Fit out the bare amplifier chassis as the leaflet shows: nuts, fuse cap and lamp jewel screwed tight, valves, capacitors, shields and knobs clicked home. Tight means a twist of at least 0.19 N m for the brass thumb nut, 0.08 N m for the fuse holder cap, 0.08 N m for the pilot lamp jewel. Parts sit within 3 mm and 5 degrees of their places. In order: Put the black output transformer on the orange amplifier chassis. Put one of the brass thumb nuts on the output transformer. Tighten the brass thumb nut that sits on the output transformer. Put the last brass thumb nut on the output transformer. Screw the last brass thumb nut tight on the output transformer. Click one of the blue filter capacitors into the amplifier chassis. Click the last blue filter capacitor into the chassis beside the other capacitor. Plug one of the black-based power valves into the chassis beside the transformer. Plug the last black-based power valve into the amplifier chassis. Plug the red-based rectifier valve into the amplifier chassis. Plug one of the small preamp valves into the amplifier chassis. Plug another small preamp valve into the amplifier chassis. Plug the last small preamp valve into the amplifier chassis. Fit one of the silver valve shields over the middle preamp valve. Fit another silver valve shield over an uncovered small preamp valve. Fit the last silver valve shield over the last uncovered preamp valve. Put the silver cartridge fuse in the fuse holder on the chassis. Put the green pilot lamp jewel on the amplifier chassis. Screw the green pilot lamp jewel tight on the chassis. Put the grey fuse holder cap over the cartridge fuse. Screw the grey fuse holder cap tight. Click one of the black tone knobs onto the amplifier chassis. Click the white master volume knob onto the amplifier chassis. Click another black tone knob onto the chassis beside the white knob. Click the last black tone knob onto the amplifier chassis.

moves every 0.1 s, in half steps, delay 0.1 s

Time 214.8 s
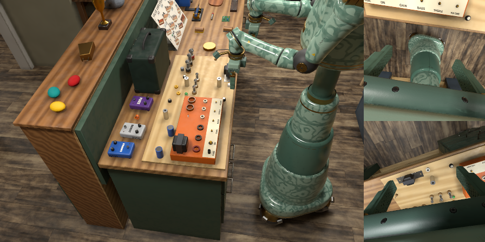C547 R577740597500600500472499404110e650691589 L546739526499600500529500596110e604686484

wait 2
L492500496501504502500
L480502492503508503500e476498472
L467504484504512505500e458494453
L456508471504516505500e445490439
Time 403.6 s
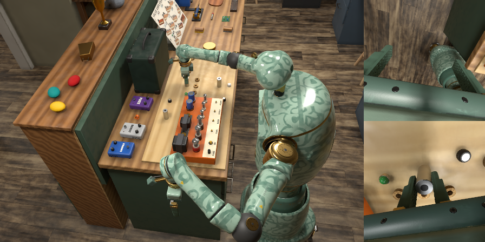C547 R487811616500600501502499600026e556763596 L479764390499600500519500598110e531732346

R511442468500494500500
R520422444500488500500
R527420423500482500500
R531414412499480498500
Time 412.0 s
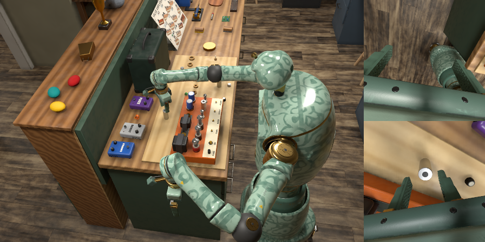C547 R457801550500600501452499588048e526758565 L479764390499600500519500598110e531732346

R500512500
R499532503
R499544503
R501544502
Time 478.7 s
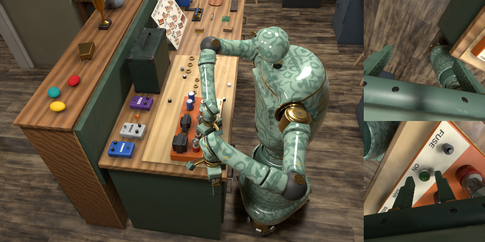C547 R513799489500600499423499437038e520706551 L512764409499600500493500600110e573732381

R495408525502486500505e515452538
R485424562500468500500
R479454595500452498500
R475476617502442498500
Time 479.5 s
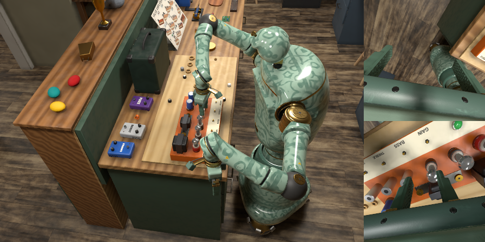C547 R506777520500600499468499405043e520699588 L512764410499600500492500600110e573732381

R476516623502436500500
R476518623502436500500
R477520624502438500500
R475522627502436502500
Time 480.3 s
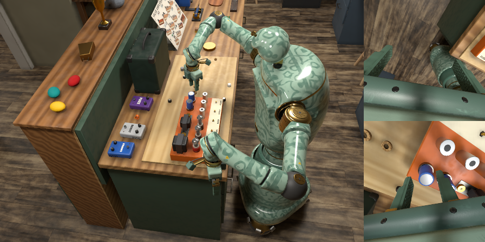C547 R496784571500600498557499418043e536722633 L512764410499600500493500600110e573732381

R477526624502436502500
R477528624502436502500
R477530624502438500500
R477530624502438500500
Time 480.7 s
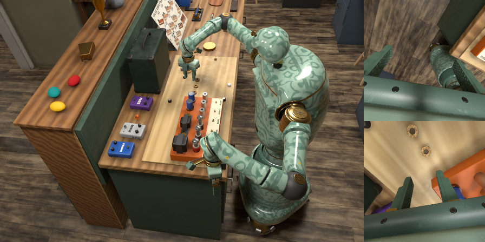C547 R492789597500600498588499452043e548731644 L512764410499600500493500600110e573732381

R477530626502438502500
R475528627502436502500
R475528627502436502500
R473530627502436502500e504506501
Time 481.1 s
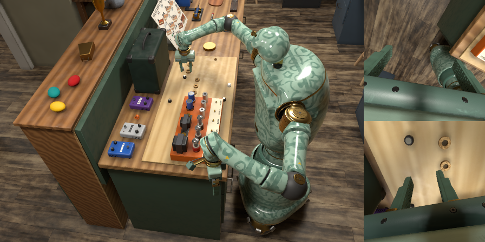C547 R487795622501600499600499495043e555736648 L512764410499600500493500600110e573732381

R476532621502440502500
R478536612502444502500
R484542587502456502500
R489546551502474502500
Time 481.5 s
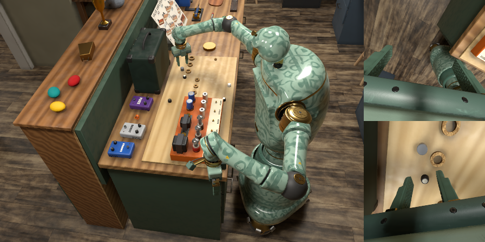C547 R482802647501600499593500538043e553738647 L512764410499600500493500600110e574732381

R496540521502488502500
R500526508
R500512502
R500504500500500500500
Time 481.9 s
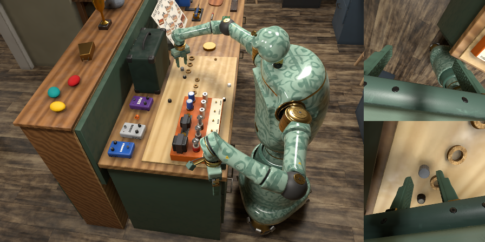C547 R480810654501600500587500549043e550741645 L512764410499600500493500600110e573732381

R502502500
hold
hold
R502512500
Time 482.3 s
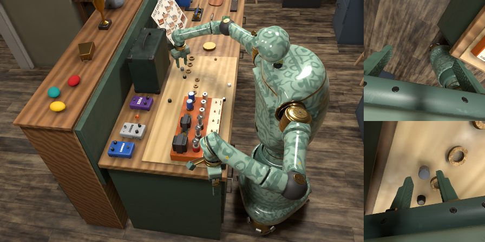C547 R480811654501600500587500549043e550741645 L512764410499600500493500600110e573732381

R502526500
R500530500
R500524502
R502514502
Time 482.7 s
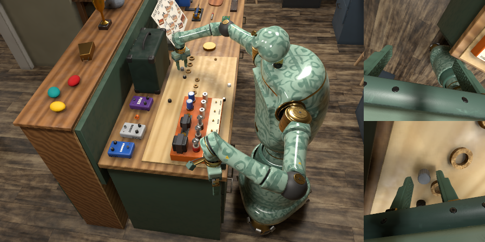C547 R480816654501600499587500549043e550743645 L512764410499600500493500600110e573732381

R502508500
hold
hold
R500498502500500502468
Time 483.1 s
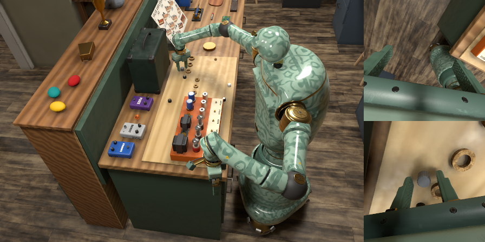C547 R481817654501600500587500549043e549744645 L512764410499600500493500600110e573732381

hold
R502500500
hold
hold
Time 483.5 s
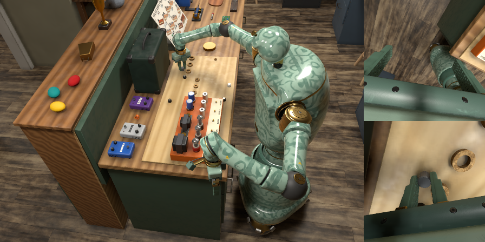C547 R481817654500600500587500549021e550744645 L512764410499600500493500600110e573732381

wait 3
R501468496500498500500
R502440487500496500500
R508432458500488500500
R514440424500478498500
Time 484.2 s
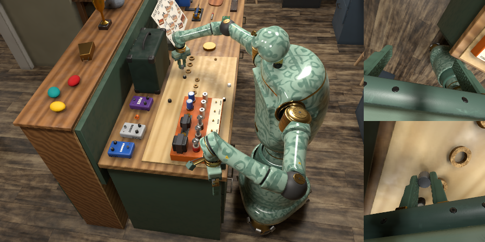C547 R481811653500600500587500550021e551742646 L512764410499600500493500600110e573732381

R520452399500470498500e514480508
R523460386500468498500
R524464379500468498500
R526462377500466498500
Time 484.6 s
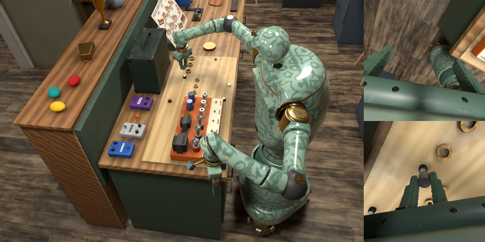C547 R484801634500600501575500566021e555738648 L512764410500600500492500600110e573732381

R523460376498466498500
R521460376498468498500
R519462376500466498500e455480476
R517462377500466498500e450474471
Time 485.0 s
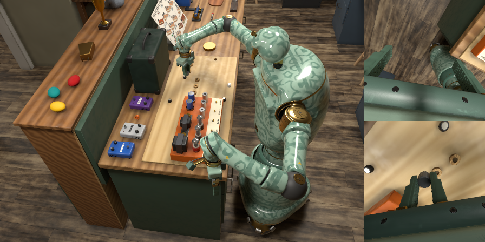C547 R489793609500600501558500582021e551736646 L512764410499600500492500600110e573732381

R519464376500466498500e442470460
R522466378500466498500e441474456
R522472378498466500500e437476447
R520478378498468500500
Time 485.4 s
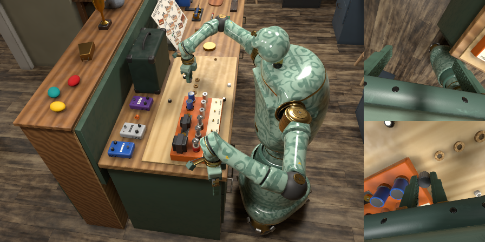C547 R493785583500600502536499593021e539730638 L512764410499600500492500600110e573732381

R521480374498466498500
R523482376500466498500
R521480376500466500500
R519476376498466500500
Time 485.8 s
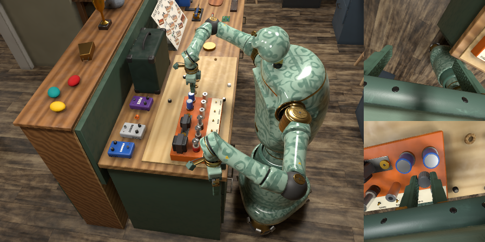C547 R497781558500600502512498599021e525725623 L512764410499600500492500600110e573732381

R519476376498466500500
R522480378498466500500
R521486376498466500500
R521492374498466500500
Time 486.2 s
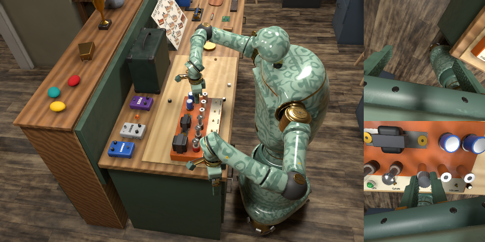C547 R501776532500600502487498599021e515721602 L512764410499600500493500600110e573732381

R523498372498464500500
R523502372498464500500
R523500374498466500500
R520504378498466500500
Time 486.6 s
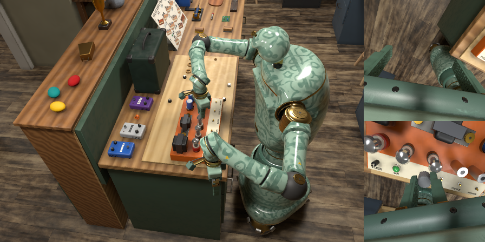C547 R506776506500600502462498593021e510722577 L512764410499600500492500600110e573732381

R520522380498468500500
R520544388498470500500
R515566418496478501500
R507578450496486503500
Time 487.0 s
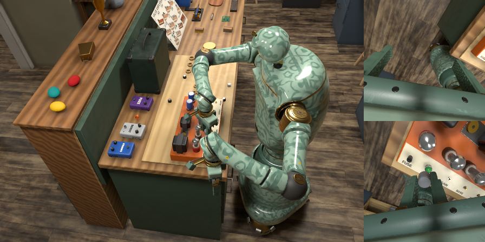C547 R510780481500600502442498581021e513728552 L512764409499600500492500600110e573732381

R502572477
R502556489498496500500
R502532498
R502516500
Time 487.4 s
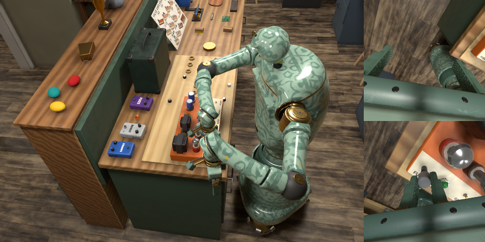C547 R511794474499600501436499577021e514739545 L512764410499600500493500600110e573732381

R500506502
hold
hold
hold
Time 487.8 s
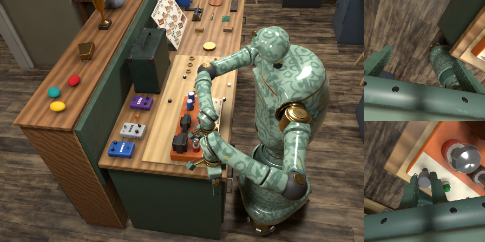C547 R511797474500600501436499577021e514740546 L512764410499600500492500600110e573732381

R500504502
R501508504
R500510502
R502506502500496500500
R504502501500468500500
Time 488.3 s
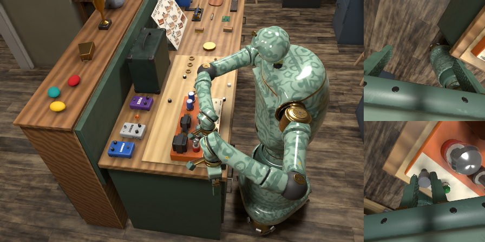C547 R511798475500600501436499577021e514741546 L512764410499600500492500600110e573732381

R502502502500436500500
R498502500500420500500e500520502
R496500499500418500500
R498498498500418502500
